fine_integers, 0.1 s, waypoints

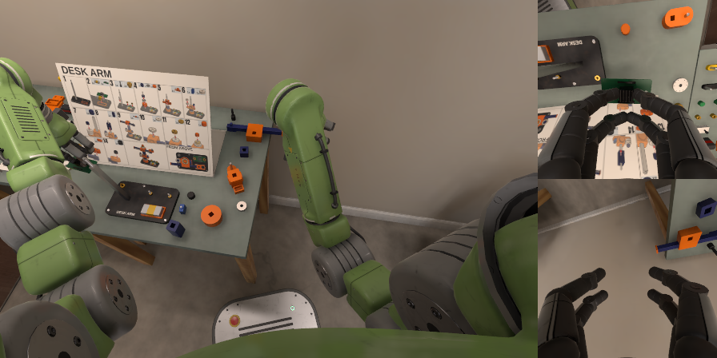R 516 -194 199, 47 -33 -82, 57 82 0, 60, tips 18 -38 146, 18 38 146, -18 38 146, -18 -38 146. L 596 418 128, 1 1 -100, 45 89 1, 14, tips 18 13 147, 18 -17 146, -18 -5 143, -18 6 143. Base. Camera 99 -11 722, 48 -9 -87, -19 -98 0
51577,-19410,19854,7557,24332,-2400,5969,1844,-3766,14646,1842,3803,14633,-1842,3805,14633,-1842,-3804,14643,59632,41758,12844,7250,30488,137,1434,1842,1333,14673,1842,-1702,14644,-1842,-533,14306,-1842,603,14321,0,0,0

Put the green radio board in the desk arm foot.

51499,-19381,19849,7499,24328,-2420,5931,1844,-3878,14679,1842,3754,14641,-1842,3754,14641,-1842,-3835,14646,59797,36665,16209,7772,30446,12,0,1842,84,14124,1842,253,13888,-1842,327,13894,-1842,-259,13910,-3,71,-7
